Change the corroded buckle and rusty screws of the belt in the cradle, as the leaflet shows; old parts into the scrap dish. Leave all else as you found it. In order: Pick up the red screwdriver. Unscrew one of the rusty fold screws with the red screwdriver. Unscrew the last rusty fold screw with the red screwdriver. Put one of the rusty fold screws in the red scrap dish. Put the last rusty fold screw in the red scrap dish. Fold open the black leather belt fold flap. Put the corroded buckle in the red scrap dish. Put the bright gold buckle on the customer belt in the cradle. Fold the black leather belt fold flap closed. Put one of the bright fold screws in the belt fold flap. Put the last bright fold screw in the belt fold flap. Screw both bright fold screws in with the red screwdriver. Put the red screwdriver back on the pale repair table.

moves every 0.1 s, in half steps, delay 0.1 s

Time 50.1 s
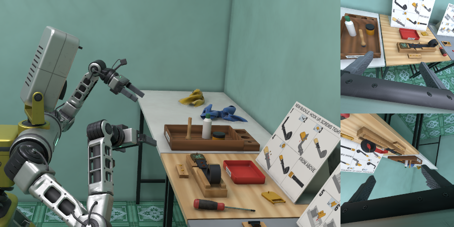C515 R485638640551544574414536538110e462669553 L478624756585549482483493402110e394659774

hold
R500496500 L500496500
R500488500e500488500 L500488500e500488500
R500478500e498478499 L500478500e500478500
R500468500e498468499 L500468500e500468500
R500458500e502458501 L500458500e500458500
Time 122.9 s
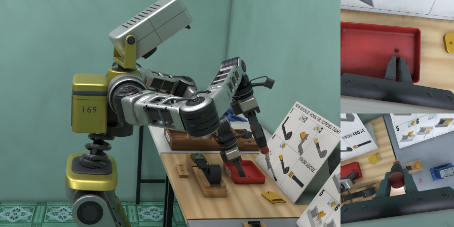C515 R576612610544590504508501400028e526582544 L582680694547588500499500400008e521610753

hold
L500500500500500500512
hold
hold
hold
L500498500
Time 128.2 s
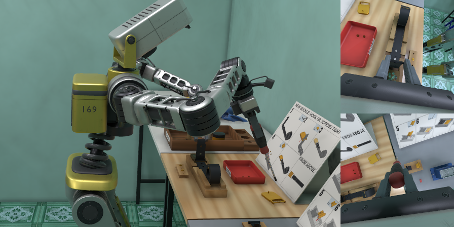C515 R576612610544590504508501400028e526582544 L541654715512570429401500484044e472598785

hold
hold
hold
L500510506506498502500
L499520515512498502500
L496530522520500503500
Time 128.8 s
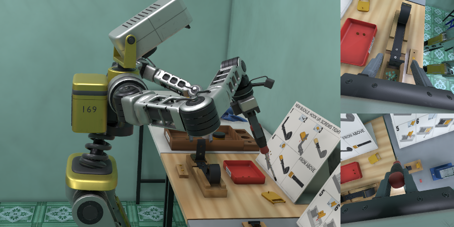C515 R576612610544590504508501400028e526582544 L541655716512572432401500483068e472598784

L497538526526500505500
L496544528528500506500
L497546526524498504500
L496544516516498502500
L497542508508500501500
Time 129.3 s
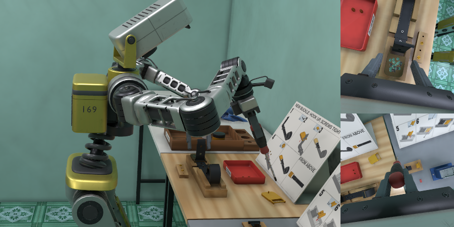C515 R576612610544590504508501400028e526582544 L541666723509585449402500482068e474598784

L499538502e514506497
L500532500e511502498
L502516501
L500504500
hold
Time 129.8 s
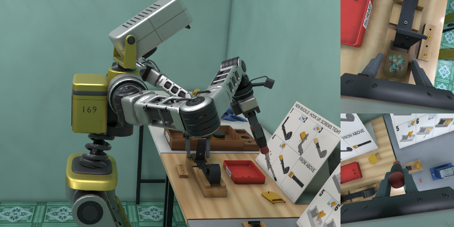C515 R576612610544590504508501400028e526582544 L540674724509587451402500483068e477600783

L500500500500500500482
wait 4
L500500500500500500496
hold
hold
L499482496
L500464494500502500500
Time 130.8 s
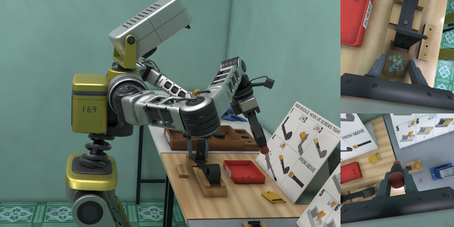C515 R576612610544590504508501400028e526582544 L540674724509587451402500483053e477600783

L499446496
L498436499
L499432502
L501432503
L499432502
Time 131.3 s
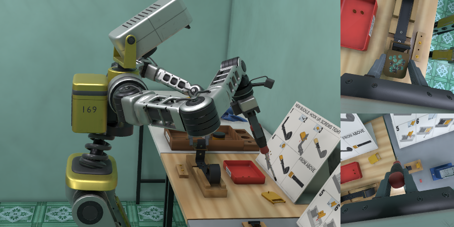C515 R576612610544590504508501400028e526582544 L540660723508587451401500483053e474596784

L504436501
L525456496
L551480489
L574506482e576496483
L589526479
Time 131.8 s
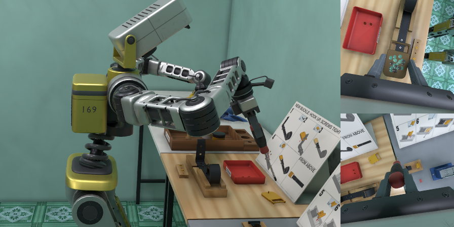C515 R576612610544590504508501400028e526582544 L546646722508587451401500484053e478594784

L594532477
L594534477
L595534479
L592538480
L574546482
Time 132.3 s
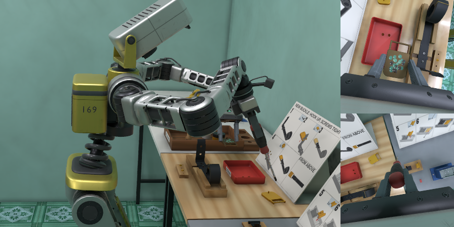C515 R576612610544590504508501400028e526582544 L571654716507587450401499484053e502597774

L552556487
L525560494
L506558500
L499556502
L499554502
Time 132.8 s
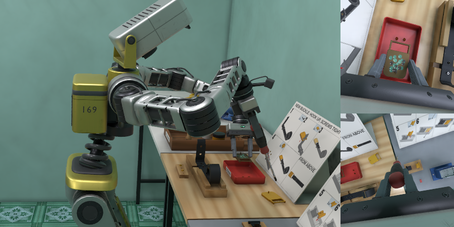C515 R576612610544590504508501400028e526582544 L583669713508586450401500484053e512604764

L500548500
L500538500
L499520502
L499506502
hold
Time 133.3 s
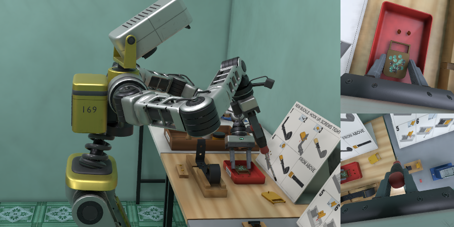C515 R576612610544590504508501400028e526582544 L583680713508587451401500483053e513610762

hold
L500500500500500500514
L500500500500500500510
hold
hold
L500496500
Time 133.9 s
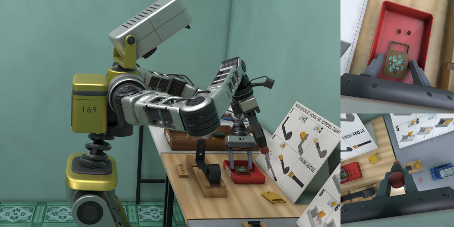C515 R576612610544590504508501400028e526582544 L583680713508587451401500483063e513610762

L500480500
L501460498500500500503e499472508
L505440485
L512434468500496500500
L520460439500494500500
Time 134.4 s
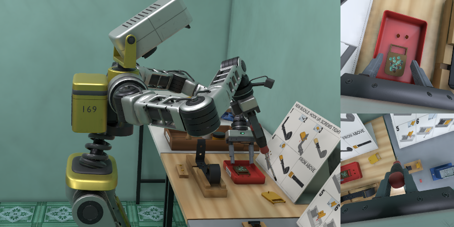C515 R576612610544590504508501400028e526582544 L583672712508587451401500483066e513605763

L530490417500492500500
L535506409500490500500
L534508406500490500500
L533508408500490500500
L533508408500490500500
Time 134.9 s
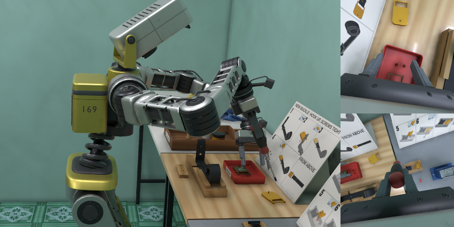C515 R576612610544590504508501400028e526582544 L592668688512587452403500475066e525604748

L533508408500490500500
L533508408500490500500
L532508412501490498500
L529508421501492498500
L522506440500494500500
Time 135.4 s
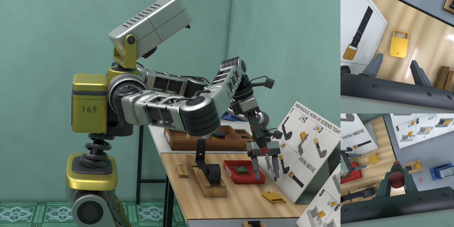C515 R576612610544590504508501400028e526582544 L600670665516587453406499467066e533606730

L515504459500494500500
L508502479
hold
hold
hold
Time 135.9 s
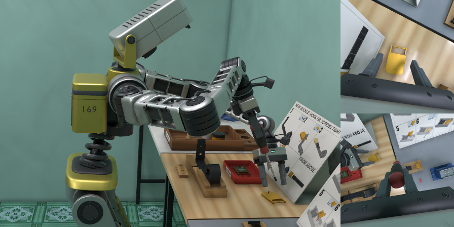C515 R576612610544590504508501400028e526582544 L604671655518587454407499463066e534607718

hold
L500512500
L497526501499500497500
L496536501
L497538501
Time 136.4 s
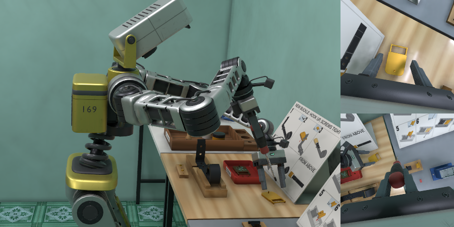C515 R576612610544590504508501400028e526582544 L603675655519586453407500463066e534609718

L500534500
L498526499
L500512500
L500504500
hold
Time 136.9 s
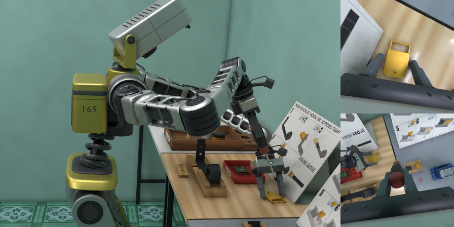C515 R576612610544590504508501400028e526582544 L603682655519586453407500463066e533613716

L500500500500500500483
hold
hold
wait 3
L500478500
L500452500
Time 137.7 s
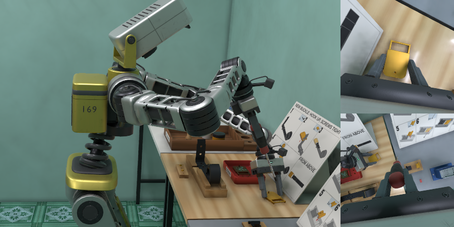C515 R576612610544590504508501400028e526582544 L603682655519586453407500463053e533613716

L500426500
L497408503
L486404514500502500500e502436548
L473412528500504500500
L458436546499506502500
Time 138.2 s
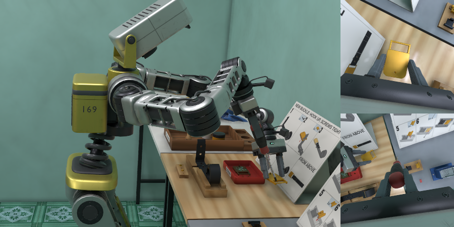C515 R576612610544590504508501400028e526582544 L602662657519587454407501463053e535601725

L444460560499506502500
L437480569499506502500
L434490570499506502500
L434494570500508500500
L434496570500508500500
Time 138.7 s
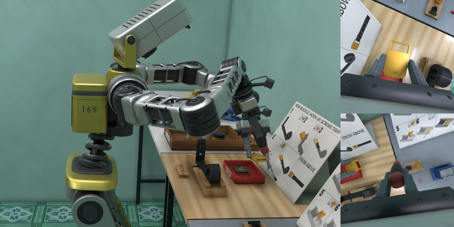C515 R576612610544590504508501400028e526582544 L587651673516587453405500468053e526593748

L434496572499506502500
L434496572499506502500
L434496570501508503500e433494563
L434496570502508501500e431490556
L434494572500508500500
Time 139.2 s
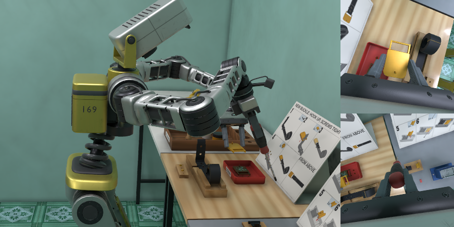C515 R576612610544590504508501400028e526582544 L569649692513587452403500474053e510592768

L434494572499508502500
L435494572499506502500
L436496570499506502500
L437496569500508500500
L440496565500508500500
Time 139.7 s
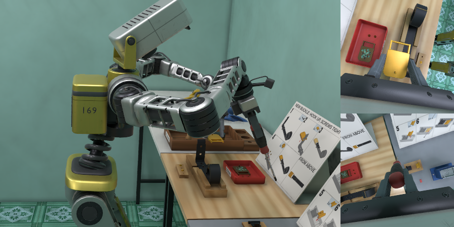C515 R576612610544590504508501400028e526582544 L551648712510587451402500480053e487592781

L452496551
L468498535
L483500517499502502500
hold
hold
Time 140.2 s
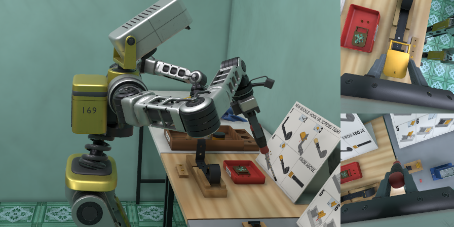C515 R576612610544590504508501400028e526582544 L540647723508586450401500484053e472593785

hold
L501514503503500499500
L501530503
L500538500
L501544498e509502499
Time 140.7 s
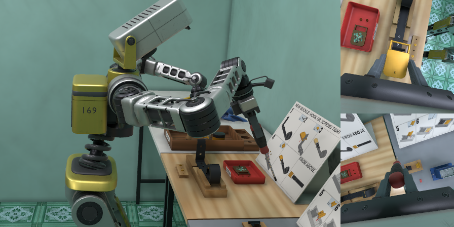C515 R576612610544590504508501400028e526582544 L540650724508587451401500484053e473593785

L501550498
L501554498
L501558498
L501556498
L500546500
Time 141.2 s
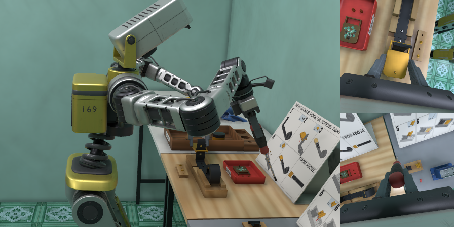C515 R576612610544590504508501400028e526582544 L540665723508587451401500484053e476596784

L499534502
L498524506
L497516509
L500508506
L499502502500500500515
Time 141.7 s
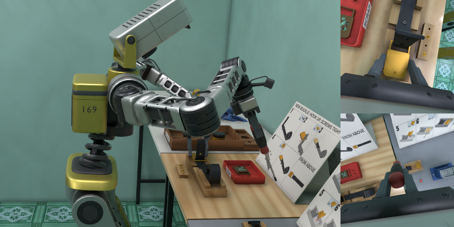C515 R576612610544590504508501400028e526582544 L540674724508587451401500484053e477598783

L500500500500500500510
hold
hold
hold
hold
L500480500
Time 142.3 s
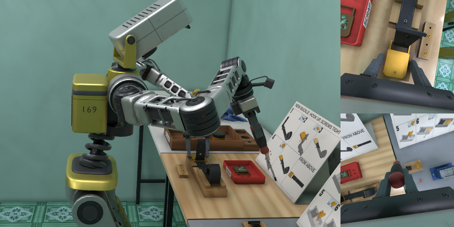C515 R576612610544590504508501400028e526582544 L540674724508587451401500484063e477599783

L501460498498500499485
L501450492492500499500
L502452484485500499500
L503458480482500498500
L504464478478500496500
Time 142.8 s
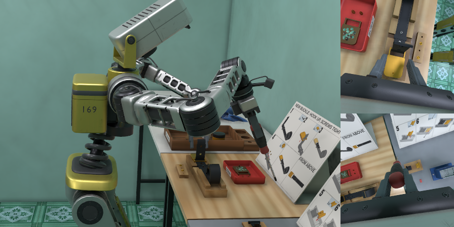C515 R576612610544590504508501400028e526582544 L541663722509583445401500484048e474597784

L504468478478500496500
L504468478480500497500
L502472482482500498500
L503478486486500497500
hold
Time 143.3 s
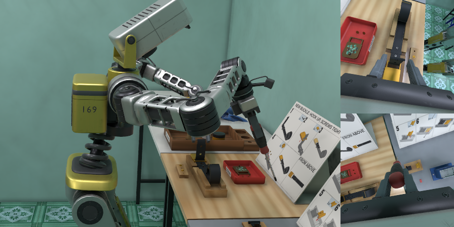C515 R576612610544590504508501400028e526582544 L541655716512571430401500484048e472597784

L499498497
hold
L500500500499500502483
hold
hold
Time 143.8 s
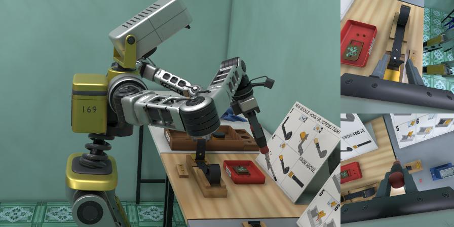C515 R576612610544590504508501400028e526582544 L542654716511570429401500484031e472597785

hold
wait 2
L501500492504500499500
L503500480511500500500
L505504468516500502500e536490494
L507508458522500504500
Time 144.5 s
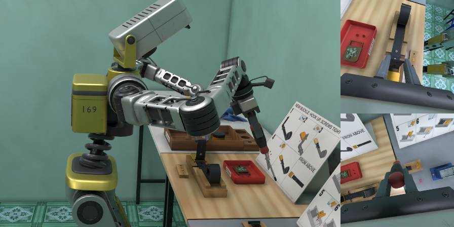C515 R576612610544590504508501400028e526582544 L542654713511574433401501484032e474597784

L506514453526500505500
L506520453528500506500
L508528456530500505500
L508534460528500504500
L506538466528500504500
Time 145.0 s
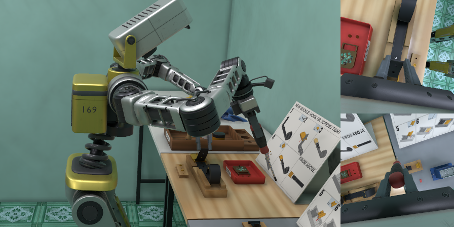C515 R576612610544590504508501400028e526582544 L544660701508589455401500484032e491594779

L506540472526500503500
L503540480524500504500
L501538485522500504500
L501532492516500502500e539496468
L501522496512500502500e525498479
